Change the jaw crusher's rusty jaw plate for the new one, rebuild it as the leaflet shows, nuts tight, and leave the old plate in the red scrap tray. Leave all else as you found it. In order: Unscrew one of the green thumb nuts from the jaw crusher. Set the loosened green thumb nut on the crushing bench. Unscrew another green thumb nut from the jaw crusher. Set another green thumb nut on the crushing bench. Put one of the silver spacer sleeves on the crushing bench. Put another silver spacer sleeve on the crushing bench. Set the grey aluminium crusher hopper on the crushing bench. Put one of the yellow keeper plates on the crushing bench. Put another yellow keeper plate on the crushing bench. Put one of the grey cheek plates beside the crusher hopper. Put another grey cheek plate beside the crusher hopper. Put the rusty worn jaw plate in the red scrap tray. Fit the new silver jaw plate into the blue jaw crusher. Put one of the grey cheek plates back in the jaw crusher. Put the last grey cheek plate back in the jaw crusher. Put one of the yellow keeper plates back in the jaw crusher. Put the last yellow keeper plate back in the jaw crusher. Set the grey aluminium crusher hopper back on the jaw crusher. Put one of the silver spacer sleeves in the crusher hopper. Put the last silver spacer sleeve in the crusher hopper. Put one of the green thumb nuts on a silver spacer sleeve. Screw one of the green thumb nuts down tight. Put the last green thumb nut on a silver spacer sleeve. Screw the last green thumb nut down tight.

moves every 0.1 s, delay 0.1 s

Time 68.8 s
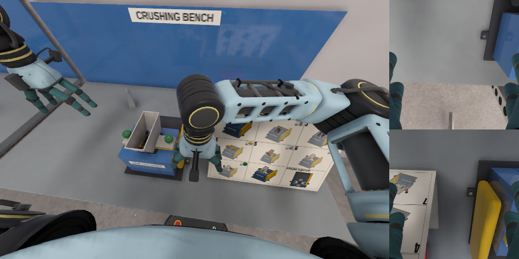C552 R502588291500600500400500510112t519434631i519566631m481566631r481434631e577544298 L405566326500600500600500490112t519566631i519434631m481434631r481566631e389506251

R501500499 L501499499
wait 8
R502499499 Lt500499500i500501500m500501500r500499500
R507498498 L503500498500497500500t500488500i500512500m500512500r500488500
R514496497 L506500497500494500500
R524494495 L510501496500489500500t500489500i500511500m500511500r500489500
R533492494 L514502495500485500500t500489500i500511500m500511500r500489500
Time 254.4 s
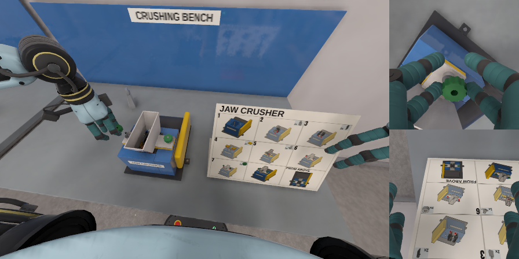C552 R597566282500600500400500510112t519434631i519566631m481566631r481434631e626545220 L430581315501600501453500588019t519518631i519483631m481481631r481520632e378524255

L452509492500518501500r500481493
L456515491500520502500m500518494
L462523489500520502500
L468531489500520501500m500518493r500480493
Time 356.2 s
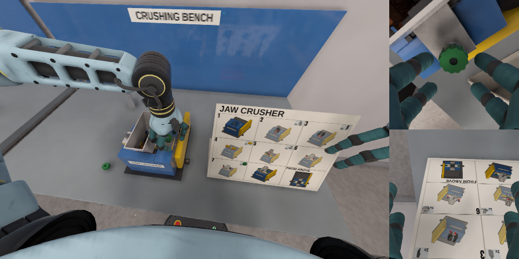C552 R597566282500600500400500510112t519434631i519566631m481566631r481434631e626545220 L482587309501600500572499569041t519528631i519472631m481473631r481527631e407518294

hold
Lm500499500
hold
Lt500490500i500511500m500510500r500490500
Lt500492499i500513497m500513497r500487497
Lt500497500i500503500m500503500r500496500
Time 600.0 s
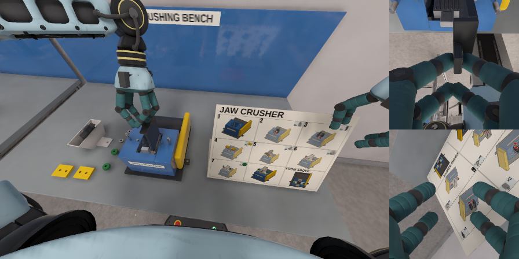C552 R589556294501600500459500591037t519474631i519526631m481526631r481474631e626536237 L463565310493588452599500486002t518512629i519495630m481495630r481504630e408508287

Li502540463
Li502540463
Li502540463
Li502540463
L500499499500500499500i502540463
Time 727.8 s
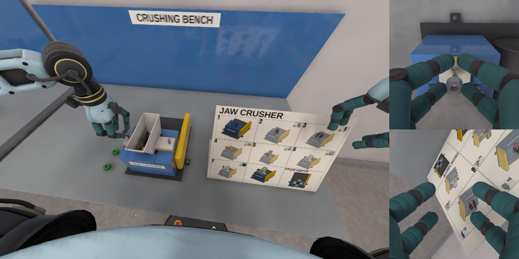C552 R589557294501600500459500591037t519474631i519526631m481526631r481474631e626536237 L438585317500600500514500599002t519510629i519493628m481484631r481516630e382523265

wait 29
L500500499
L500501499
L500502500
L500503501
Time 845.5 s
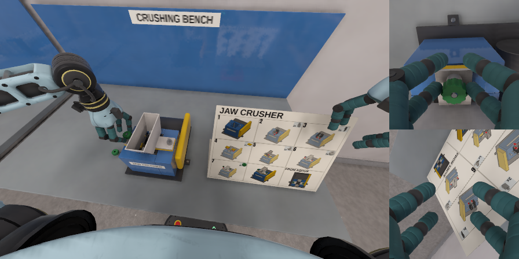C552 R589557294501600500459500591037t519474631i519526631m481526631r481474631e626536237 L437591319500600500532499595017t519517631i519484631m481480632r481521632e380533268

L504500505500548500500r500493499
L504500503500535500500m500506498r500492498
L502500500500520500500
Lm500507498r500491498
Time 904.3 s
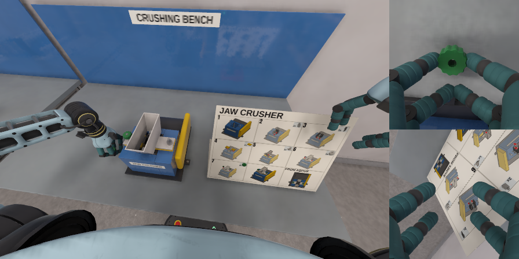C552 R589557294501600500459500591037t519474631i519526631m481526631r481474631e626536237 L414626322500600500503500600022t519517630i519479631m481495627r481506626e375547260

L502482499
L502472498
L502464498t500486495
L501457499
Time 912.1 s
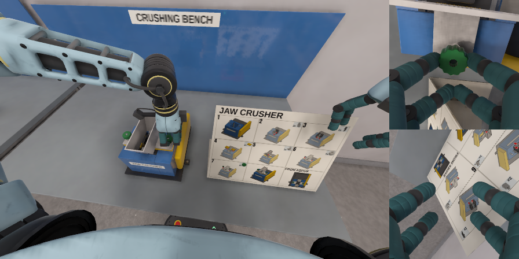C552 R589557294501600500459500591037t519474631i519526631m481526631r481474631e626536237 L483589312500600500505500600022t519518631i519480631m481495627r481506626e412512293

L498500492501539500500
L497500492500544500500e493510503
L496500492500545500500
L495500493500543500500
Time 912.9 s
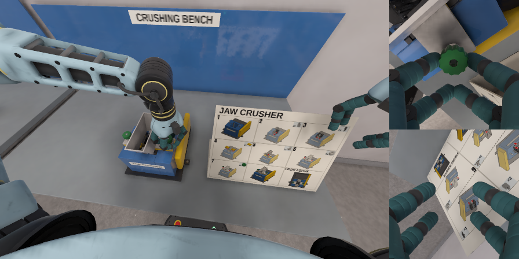C552 R589557294501600500459500591037t519474631i519526631m481526631r481474631e626536237 L481589309500600501573500569022t519518631i519480631m481495627r481506626e409515294

hold
hold
L501500501500485499500t500493498i500513495m500505498r500495498e502500501
L502499503500470499500t500499500i500499500m500501500r500501500
L503500505500458500500t500502500i500498500m500498500r500502500
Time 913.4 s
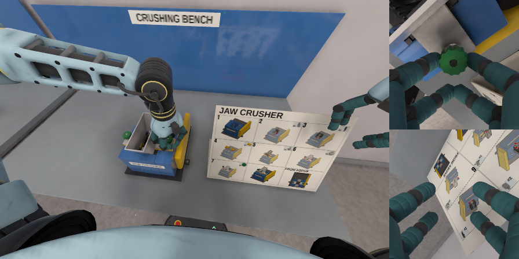C552 R589557294501600500459500591037t519474631i519526631m481526631r481474631e626536237 L482589309500600500567500574023t519518631i519480631m481494627r481506627e409515294

L502500506500454500500t500504500i500496500m500496500r500504500e508493500
L502500506500453500500t500510500i500491500m500485502r500513502
L501499506500453500500t500510500i500490500m500483503r500515503
L500499507500453500500t500506500i500494500m500484503r500515503e506492498
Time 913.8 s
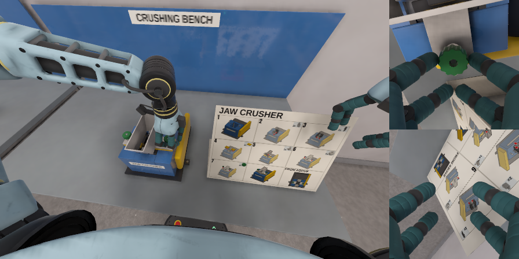C552 R589557294501600500459500591037t519474631i519526631m481526631r481474631e626536237 L483589311500600500521500598036t519526631i519474631m481486628r481514628e412512293

L498500507500453500500t500501500i500499500m500490502e502499500
L497500507501454500500i500502500r500506502e499503502
L496500506501456500500m500497501r500504501
L497500504500468500500t500499500m500498501
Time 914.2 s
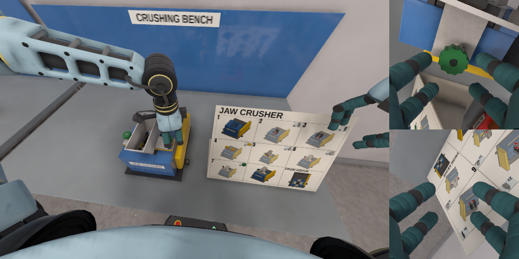C552 R589557294501600500459500591037t519474631i519526631m481526631r481474631e626536237 L483589314500600500468500595042t519529631i519471631m481474631r481526631e412512293

hold
Lm500499500
hold
hold
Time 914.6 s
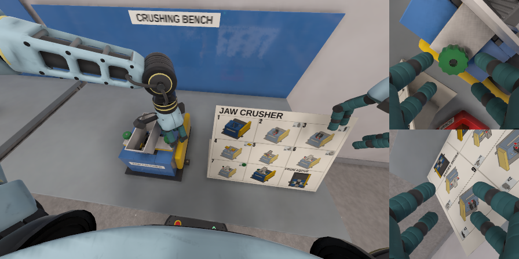C552 R589557294501600500459500591037t519474631i519526631m481526631r481474631e626536237 L482590315499600500448500585041t519528631i519471631m481472631r481528631e413511293

Lt500494500i500506500m500505500r500495500
Li500511500m500509500r500490500
Lt500494500i500507500m500505500r500494500
Lt500494500i500505500m500505500r500496500
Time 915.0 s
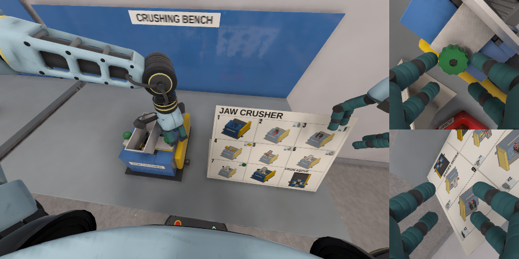C552 R589557294501600500459500591037t519474631i519526631m481526631r481474631e626536237 L482590315500600500448500586029t519522631i519478631m481478631r481521631e413511293

Lt500496499i500506498m500505499r500496499
Lt500484494i500525490m500524491r500477491
L499500499501502500500t500474487i500540477m500537478r500463479
L500500497501515500500t500473485i500542473m500535476r500465477
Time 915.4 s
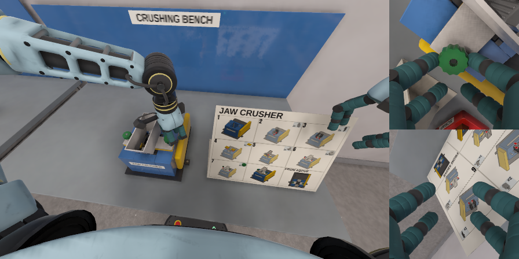C552 R589557294501600500459500591037t519474631i519526631m481526631r481474631e626536237 L482590315500600500449500586024t519519630i519479631m481495626r481506626e413511293

L501499494500530500500t500475488i500539478m500521486r500478487e497508504
L500499492500541500500t500479491i500535482m500517490r500483490
L499499491500545500500t500480492i500533484m500515492r500485492
L498499490500547500500t500481493i500532486m500514493r500486493
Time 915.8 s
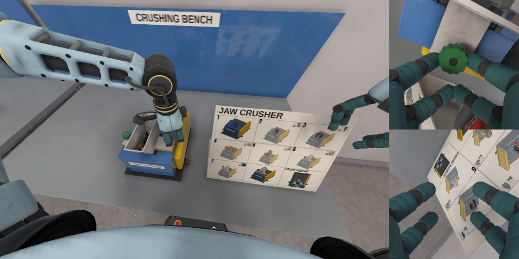C552 R589557294501600500459500591037t519474631i519526631m481526631r481474631e626536237 L483590313500600500485500599023t518518630i519480631m481495626r481505626e411513294

L497499490500547500500t500482493i500530486m500513493r500487493e494510503
L496499491500548500500t500483493i500528487m500511494r500489494
L495499491500547500500t500484495i500525490m500509496r500491496
L494500492500548500500t501486495i500523491m500507497r500493497e492510501
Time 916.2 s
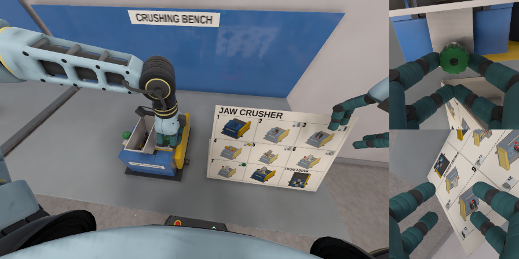C552 R589557294501600500459500591037t519474631i519526631m481526631r481474631e626536237 L483590310500600500538500592023t518519630i519480631m481494626r481506626e409516294

L493499493500545500500t501486496i500522492m500506498r500494498
L494500495500532500500t501487496i500520492m500504498r500496498
L496500497500518500500t500488497i500518494m500503499r500497499
Lt500490497i500516495m500501500r500499500
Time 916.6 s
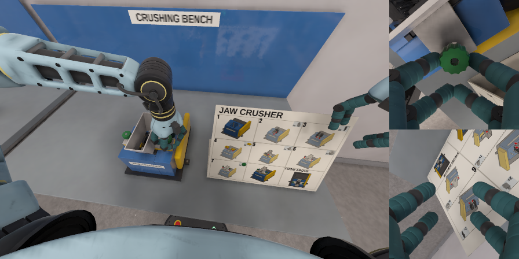C552 R589557294501600500459500591037t519474631i519526631m481526631r481474631e626536238 L481589308500600500572499570024t519520631i519480631m481494627r481506627e408518295

Lt500491497i500514495m500499500r500501500
Lt500492498i500512496m500498501r500503501
Lt500493498i500510497m500496501r500504501
L499499501500491500500t500497499i500505498m500499500r500501500
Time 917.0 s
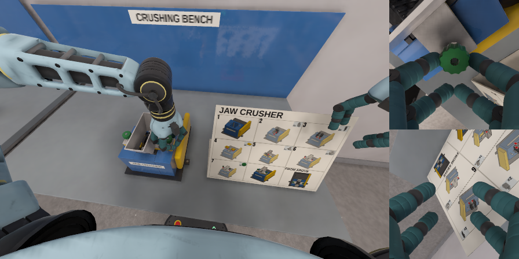C552 R589557294501600500459500591037t519474631i519526631m481526631r481474631e626536237 L481589308500600500573500568025t519520631i519480631m481492628r481509628e408518295

L500499503500477500500t500499500i500501500m500501500r500498500e503497501
L501499505500464500500t500502500i500498500m500500499r500500499
L502500506500456500500t500504500i500496500m500497500r500503500
L502500506500454500500t500509500i500491500m500486502r500514502e508493500
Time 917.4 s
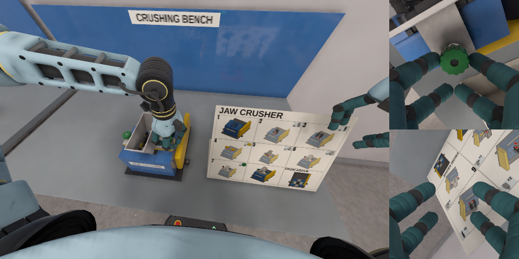C552 R589557294501600500459500591037t519474631i519526631m481526631r481474631e626536237 L482590310500600500547500588029t518523631i519478632m481491628r481509627e409516294

L502500507500453500500t500507500i500493500m500484503r500516503
L501500506500453500500t500503500i500496500m500486503r500514503
L500500507500453500500m500491502r500509502e506493499
L498499507501453500500m500495501r500505501
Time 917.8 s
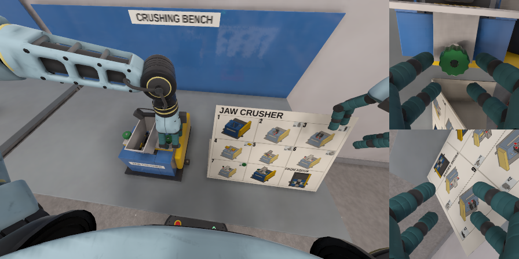C552 R589557294501600500459500591037t519474631i519526631m481526631r481474631e626536237 L483589312500600500494500600042t518529631i519471632m481475631r481525631e411513294

L497499507501453500500m500497500r500503500
L496500505500462500500m500498500r500502500e503494498
L497500503500476500500
L498500501
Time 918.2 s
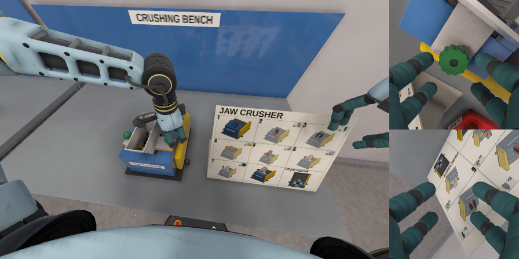C552 R589557294501600500459500591037t519474631i519526631m481526631r481474631e626536237 L482590314500600500451500587041t518529631i519471632m481473631r481527631e412512293

hold
hold
hold
L499499499t500493499i500506499m500505500r500494500
Lt500489499r500490500
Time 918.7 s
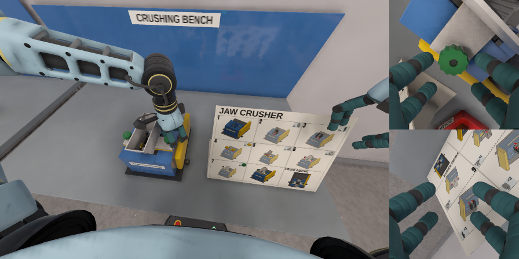C552 R589557294501600500459500591037t519474631i519526631m481526631r481474631e626537237 L482590315500600500448499585039t518527631i519472632m481473631r481527631e412511293

Lt500494500i500506500m500505500r500495500
Lt500496500i500505500m500505500r500495500
Lt500501500i500505500m500505500r500497500
Lt500499500i500502500m500501500r500499500
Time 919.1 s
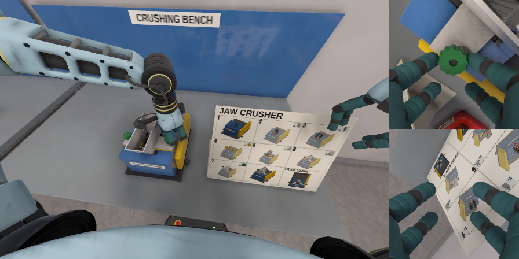C552 R589557294501600500459500591037t519474631i519526631m481526631r481474631e626537237 L482590315500600500448499586026t518520631i519478631m481479631r481519631e412511293

Lt500487495i500519493m500518493r500482493
Lt500475489i500535481m500533482r500467481
L499500499500503500500t500472485i500541474m500537476r500463475
L500500497500515500500t500477489i500536480m500521487r500479487
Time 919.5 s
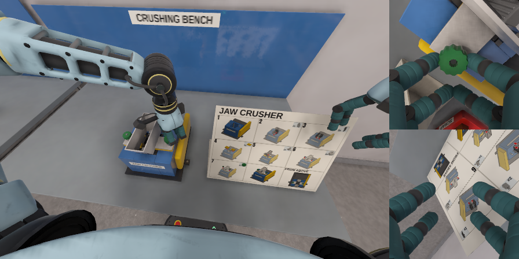C552 R589557294501600500459500591037t519474631i519526631m481526631r481474631e626536237 L482590315500600500449500586021t518518630i519480631m481494625r481504625e412512293

L501499494500529500500t500478491i500533483m500517491r500483491e498507503
L502499492500540500500t500481492i500531485m500514493r500486493
L501499491500545500500t500482493i500528487m500513494r500488494
L500499491500547500500t500484494i500526489m500510495r500490495e496509504
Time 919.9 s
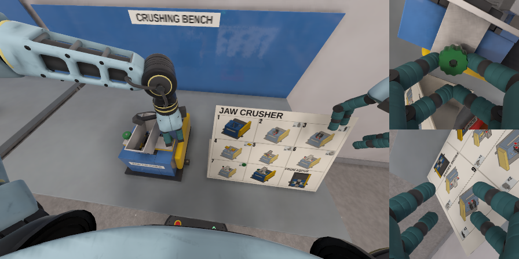C552 R589557294501600500459500591037t519474631i519526631m481526631r481474631e626536237 L483590313500600500485500599022t518518630i519480631m481494626r481505626e412513294

L499499491500547500500t500485495i500523490m500508496r500492496
L497499491500547500500t500487496i500521492m500506497r500494497
L496499492500547500500i500519493m500505498r500495498e493510502
L495499492500547500500t500488497i500518494m500504499r500497499
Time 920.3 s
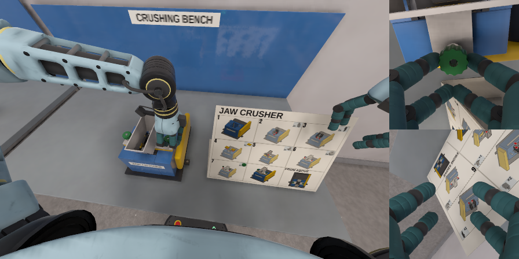C552 R589557294501600500459500591037t519474631i519526631m481526631r481474631e626536237 L482590310500600500539500592022t518518631i519480631m481493627r481505626e410516295

L495499493500544500500t500489497i500517494m500502499r500498499
L496499495500531500500t500490497i500515495m500501500r500499500
L497500496500517500500t500493498i500512496m500498501r500502501
Lt500494499i500509498m500496502r500505502
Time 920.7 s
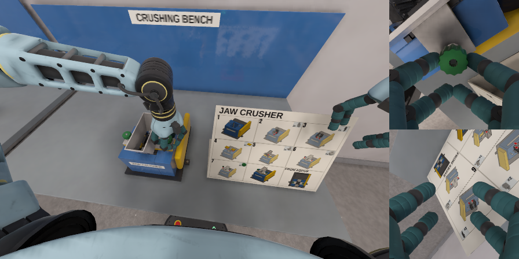C552 R589557294501600500459500591037t519474631i519526631m481526631r481474631e626536237 L482590309500600500572500569023t519518631i519480631m481492628r481506627e408518295

Lt500496499i500507498m500494502r500506502
L498499499t500496499i500505499m500494502r500506502
Lt500497499m500494501r500505502
hold
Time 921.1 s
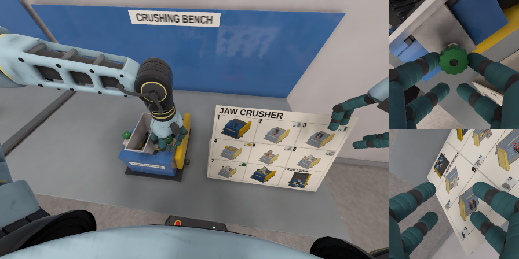C552 R589557294501600500459500591037t519474631i519526631m481526631r481474631e626536237 L481589309500600500573500568024t519519631i519479631m481486630r481512629e408518295

L500500500500492500500t500498499i500502499m500499500r500501500
L501500502500477500500t500499500i500500499m500503500r500498499e503499501
L502501504500464500500t500502500i500498500m500501500r500500499
L502501505500456500500t500504500i500496500m500498500r500503500
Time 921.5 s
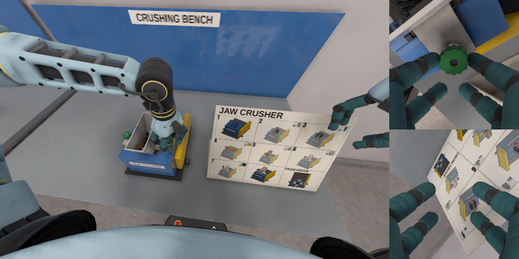C552 R589557294501600500459500591037t519474631i519526631m481526631r481474631e626536237 L482589309500600500558500582027t518521632i519478631m481486630r481513629e409517295

L502500506500454500500t500509500i500491500m500489501r500512501e507493500
L502499507500453500500t500509499i500491500m500488501r500513501
L501499506500453500500t500505500i500496500m500490501r500511501
L500500506501453500500t500501500e505492499
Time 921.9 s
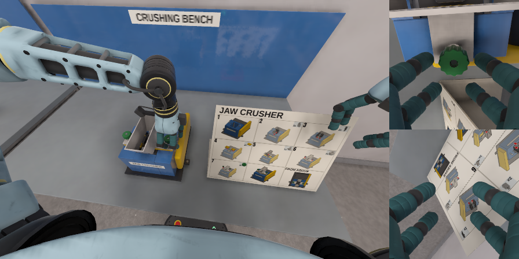C552 R589557294501600500459500591037t519474631i519526631m481526631r481474631e626536237 L483589312500600500507500600044t518530631i519470631m481475631r481524630e411514294

L499499506501454500500t500498500i500502500m500497500r500504501
L497500506500454500500m500498500
L497500505500462500500
L497499503500476500500
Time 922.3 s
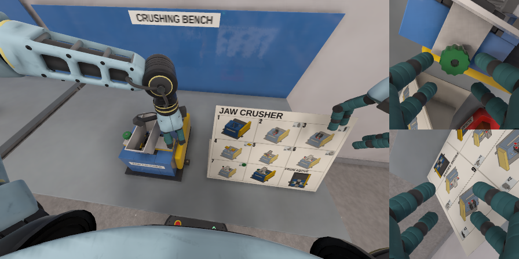C552 R589557294501600500459500591037t519474631i519526631m481526631r481474631e626536237 L483590314500600500457500590041t518528631i519472631m481472631r481528631e413512293

L498499501
hold
hold
hold
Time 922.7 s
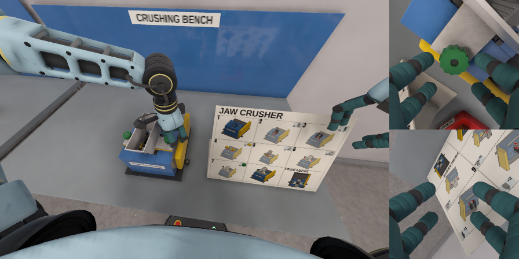C552 R589557294501600500459500591037t519474631i519526631m481526631r481474631e626536237 L482590314499600500448500586040t518528631i519472631m481472631r481528631e413511293

Lt500494500i500506500m500506500r500495500
Lt500490500i500511500m500510500
Lt500495500i500505500m500505500r500495500
Lt500495500i500506500m500505500r500495500
Lt500500499i500501500m500503500r500495500
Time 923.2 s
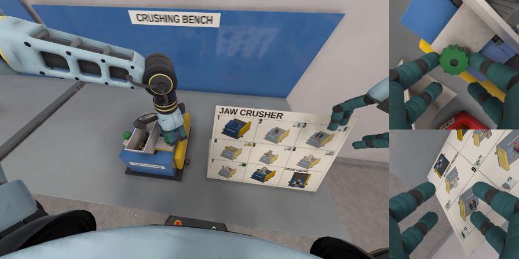C552 R589557294501600500459500591037t519474631i519526631m481526631r481474631e626536237 L482590314499600500449500586027t518521631i519479631m481479631r481522631e413511293

Lt500494498i500510497m500508498r500491498
Lt500481492i500528487m500526488r500474488
Lt500471486i500542474m500538476r500462476
L499500499500502500500t500472486i500541474
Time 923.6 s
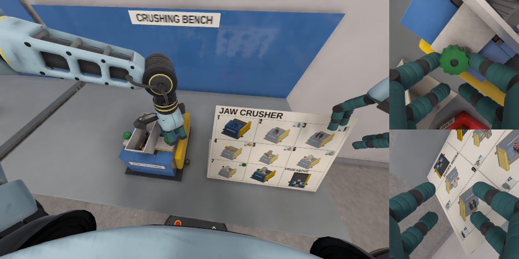C552 R589557294501600500459500591037t519474631i519526631m481526631r481474631e626536237 L482590314499600500449500586022t519519630i519481631m481495625r481506626e413511293

L501499497500515500500t500474488i500538478m500521487r500479487e498506503
L502499495500529500500t500477490i500535481m500517490r500482490
L502499493501540499500t500479492i500533483m500515492r500485492
L501500492500545499500t500480493i500531485m500513493r500486493
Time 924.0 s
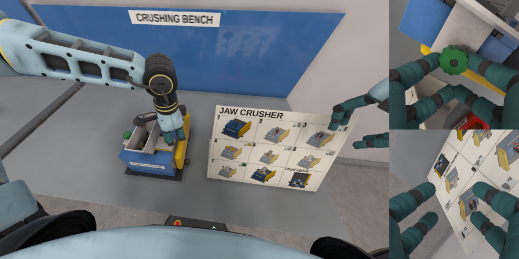C552 R589557294501600500459500591037t519474631i519526631m481526631r481474631e626536237 L483590313500600500472500596022t519519630i519481631m481495626r481506626e412513294

L500499491500547500500t500481493i500529486m500512494r500488494e495509503
L499499491500547500500t500483494i500527488m500510495r500490495
L498500491500547500500t500485495i500524490m500507497r500493497
L497500492500546500500t500487496i500522492m500505498r500495498e493510503
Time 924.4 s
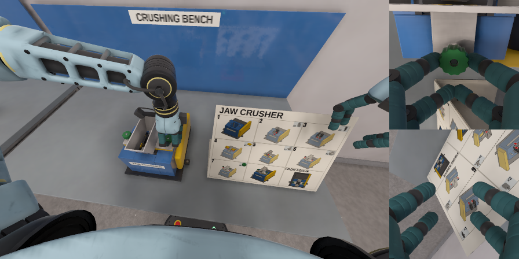C552 R589557294501600500459500591037t519474631i519526631m481526631r481474631e626536237 L483589311500600500526500597023t519519630i519481631m481495626r481506626e410515294

L495500492500547500500t500488496i500520492m500503498r500497498
L494500493500544500500t500489496i500518493m500502499r500498499
L495500495500532500500t500490497i500516494m500501500r500499500
Lm500500501r500500501
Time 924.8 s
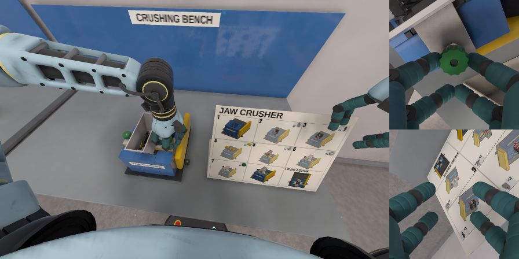C552 R589557294501600500459500591037t519474631i519526631m481526631r481474631e626536237 L482590309500600500569500572023t519519631i519480631m481494627r481507627e408518295

L498500499r500499500
Li500515495r500500499
Lt500491498i500514496m500499500r500501500
Lt500492498i500513496m500498500r500502500
L499500500500492500500t500496499i500507498m500499500r500501500
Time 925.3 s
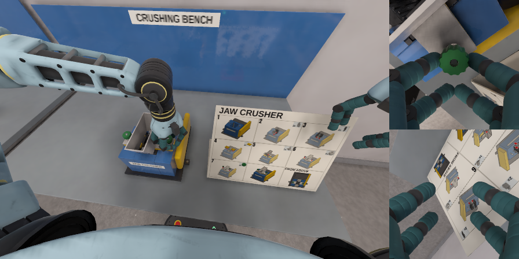C552 R589557294501600500459500591037t519474631i519526631m481526631r481474631e626536237 L481590309500600500573500568024t519519631i519480631m481493628r481508627e408518295

L501500502500478500500t500500499i500501500m500501500r500499500e502499501
L502500504500464500500t500502500i500498500m500499500r500501500
L502500505500457500500t500504500i500496500m500496501r500503501
L502500506500454500500t500509500i500491499m500485502r500514502e506493500
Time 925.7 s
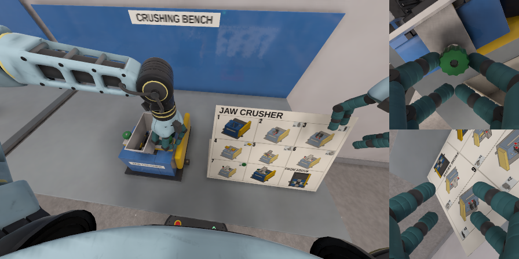C552 R589557294501600500459500591037t519474631i519526631m481526631r481474631e626536237 L482590310500600500552500585027t519521631i519479632m481492628r481509627e410517295

L502500506500453499500t500509500m500484502r500515502
L501500506501453500500t500504500i500496499m500485502r500514502
L499499507501453500500i500499500r500509502e505492498
L498499507500453500500m500495501
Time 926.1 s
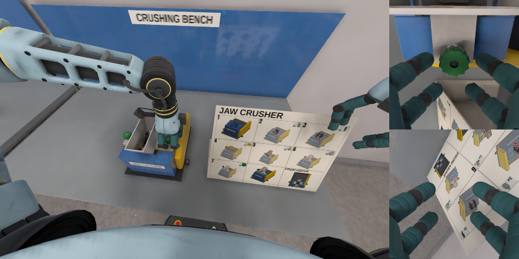C552 R589557294501600500459500591037t519474631i519526631m481526631r481474631e626536237 L483590312500600500501500600042t519529631i519472631m481476630r481524630e412514294

L498499506500453500500t500499500m500497501r500503501
L498500504500462500500
L499499502500476500500
Lr500501500
